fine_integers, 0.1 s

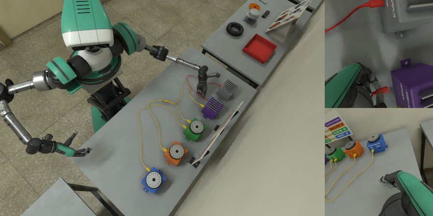R 328 -352 190, -14 81 -57, 96 -4 -29, 96, tips 15 -12 123, 21 106 124, 4 106 125, -13 107 122, -28 104 102. L 599 448 34, 59 -67 -46, 7 -52 85, 2, tips 18 -34 106, 18 -57 108, 7 -45 64, -10 -43 57, -22 -41 52. Base. Camera 763 -295 1207, -25 36 -90, 71 70 9
32752,-35240,19037,-17249,-14206,-5813,9600,1499,-1200,12308,2108,10566,12423,397,10620,12530,-1252,10670,12162,-2814,10437,10222,59856,44763,3388,20604,4380,6265,199,1837,-3402,10604,1840,-5696,10820,664,-4505,6389,-1011,-4273,5697,-2186,-4107,5159,0,0,0

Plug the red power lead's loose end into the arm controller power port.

32752,-35237,19039,-17246,-14205,-5817,9600,1493,-1193,12310,2113,10562,12425,394,10616,12531,-1256,10666,12164,-2816,10434,10224,60026,44769,3435,20692,4353,5887,0,1914,-3732,10484,1940,-5196,10520,665,-4505,6401,-1025,-4286,5719,-2149,-4098,5158,-2,20,3
